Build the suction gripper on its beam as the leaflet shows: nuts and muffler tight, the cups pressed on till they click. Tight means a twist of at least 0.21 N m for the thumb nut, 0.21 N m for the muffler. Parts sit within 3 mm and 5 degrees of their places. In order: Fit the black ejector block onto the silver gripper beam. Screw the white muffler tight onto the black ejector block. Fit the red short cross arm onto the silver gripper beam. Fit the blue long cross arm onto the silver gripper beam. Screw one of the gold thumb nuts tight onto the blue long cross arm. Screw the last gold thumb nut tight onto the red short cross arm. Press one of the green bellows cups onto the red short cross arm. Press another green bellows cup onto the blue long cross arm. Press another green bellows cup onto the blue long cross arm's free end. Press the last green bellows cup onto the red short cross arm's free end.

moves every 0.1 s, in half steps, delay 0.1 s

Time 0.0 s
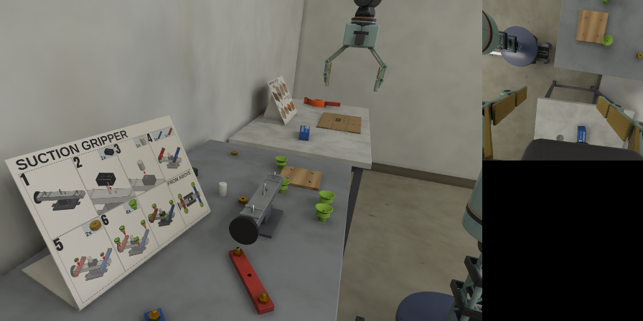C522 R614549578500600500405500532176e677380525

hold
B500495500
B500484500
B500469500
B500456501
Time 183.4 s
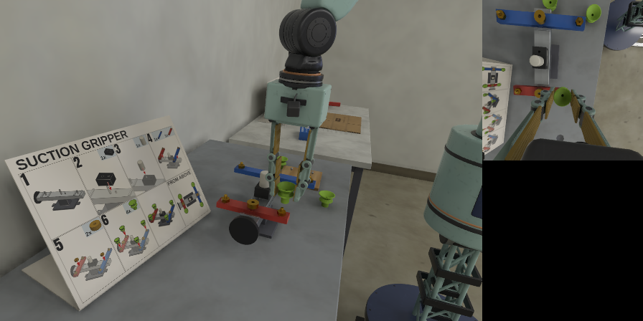C522 R532584417500600500592500460043e601407443

R495502491
R495502489
R495504489
R497504492
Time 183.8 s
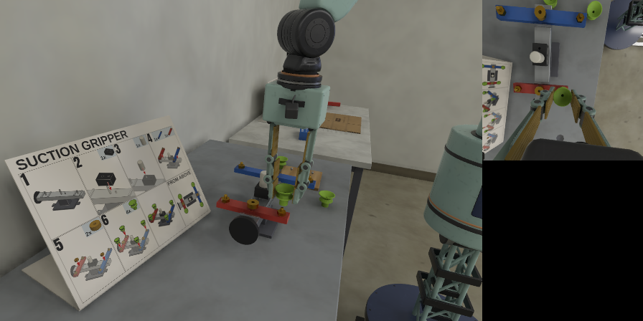C522 R531585415500600500592500460045e600408442

R497504492
R498506496
R498508498
R500510500
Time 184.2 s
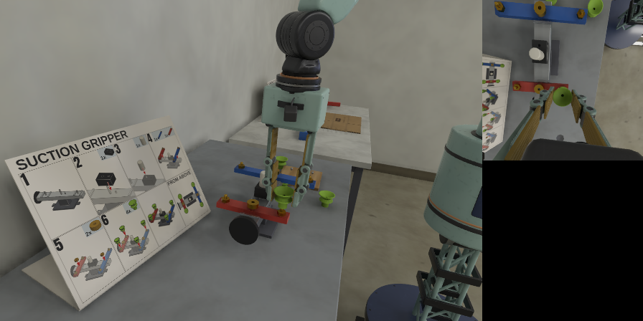C522 R531586414500600500592500460046e599409440

R500508500
R500506500
R500506500
hold
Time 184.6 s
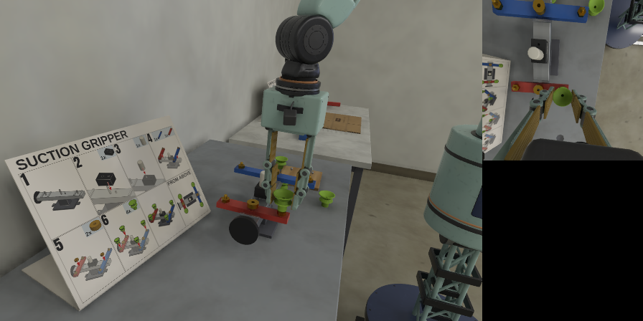C522 R531587414500600500592500460047e599410440

R500504500
hold
hold
hold
R500504500500500500490
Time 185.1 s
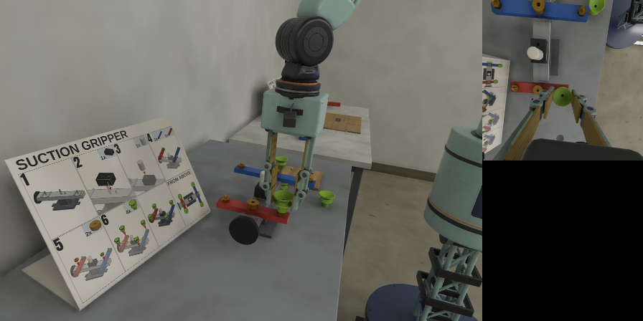C522 R531588414500600500592500460047e598410440

R500510500
R500512500
R500516500
R500520500
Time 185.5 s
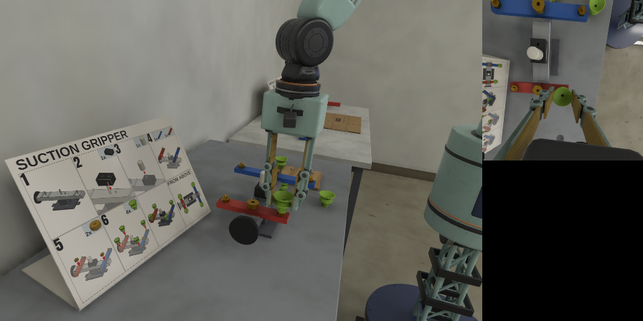C522 R531589414500600500592500460047e598411440

R500522500
R500522500
hold
R500516500
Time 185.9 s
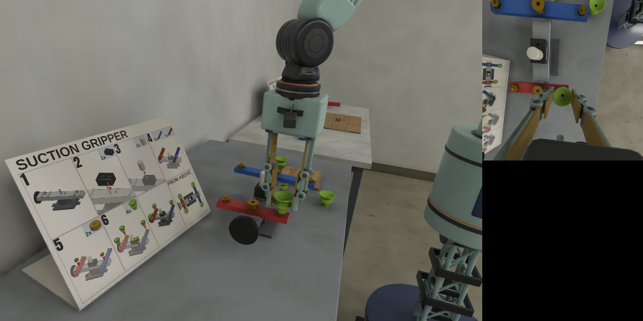C522 R531589414500600500592500460047e598411440

R500512500
R500506500
R500502500
R500500500
R500498500
hold
R500496500
hold
hold
R500500500500500500510
R500502500500500500512
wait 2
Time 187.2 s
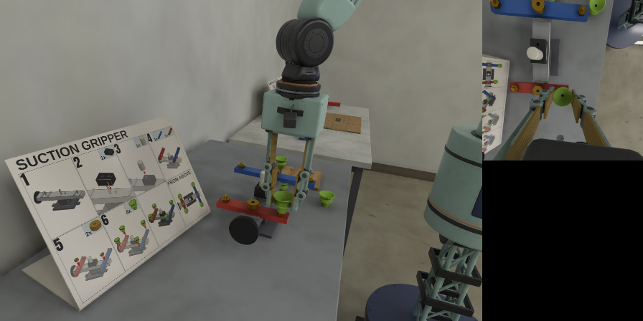C522 R531589414500600500592500460048e598411440

hold
hold
hold
R500478500
R502456502
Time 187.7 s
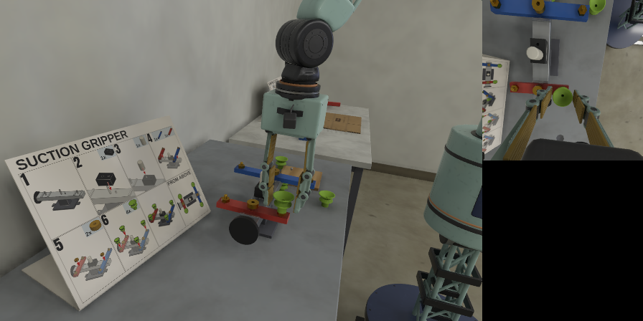C522 R531589414500600500592500460059e598411440

R514446518
R528456536
R543478558500504498500
R559498576500506498503
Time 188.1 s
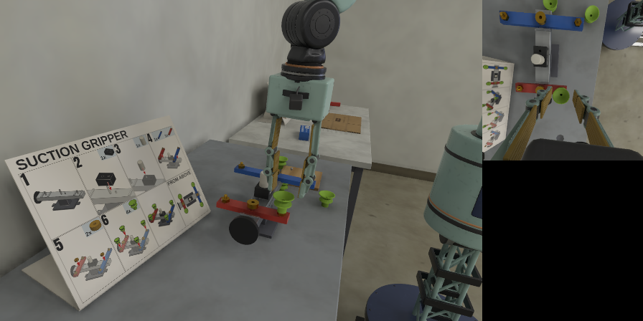C522 R534580418499600500592500460059e604403444

R566512585500508498500
R568512587502508498500
R568512589502508498500
R568514589502508498500
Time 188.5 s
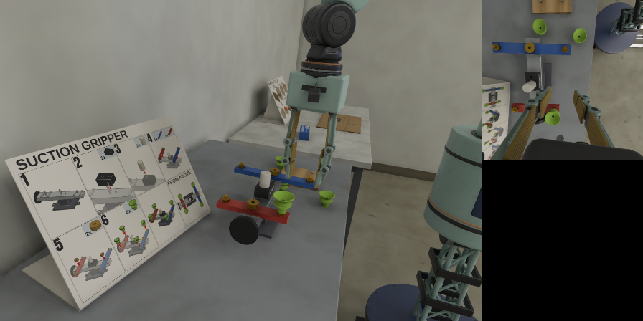C522 R547580435499600499589501455062e609396454

R570512589502508496500
R568514587502508496500
R563518582502508496500
R559524578504508497500
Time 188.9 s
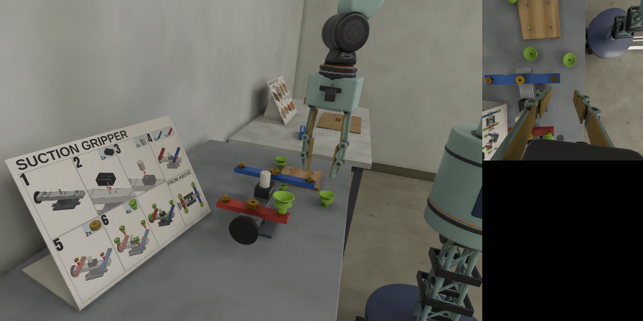C522 R562583454499600498587500450062e612392464

R551536563504508497500
R540550549502506496500
R528566536502504496500
R517570522502504498500
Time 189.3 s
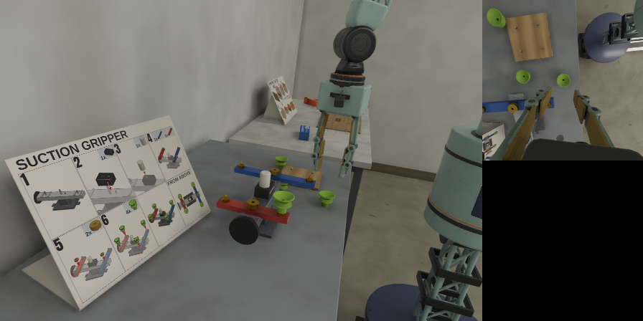C522 R573591468499600499584500445062e609394473

R509558509
R503538504
R502522500
R500512500502500500500
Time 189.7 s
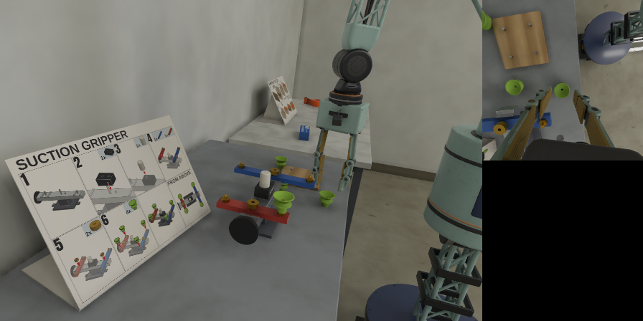C522 R575603471500600499583499444062e598403473

hold
hold
hold
R498516500
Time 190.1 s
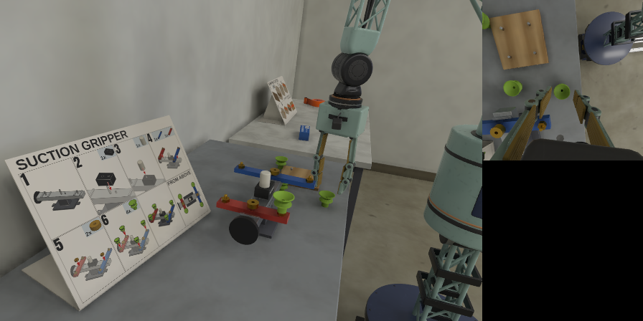C522 R575604471500600500583500444062e597404473

R494532499
R494544499
R496540500
R500532500
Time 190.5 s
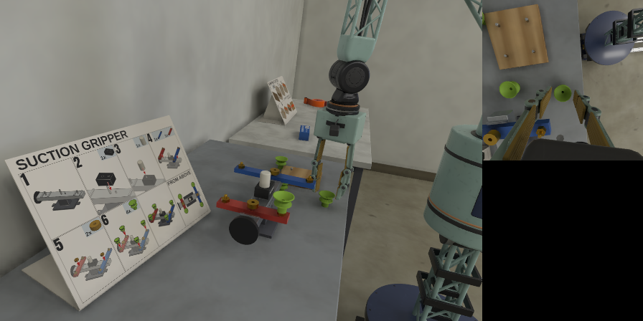C522 R574610471501600500583500444062e592409472

R500522500500500502480
R502512500
hold
hold
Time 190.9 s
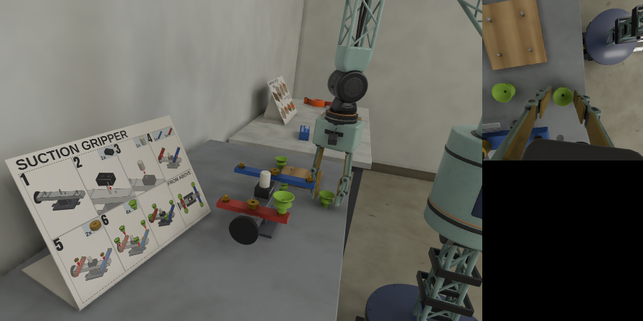C522 R574615471500600500583500444062e588414472

hold
hold
hold
hold
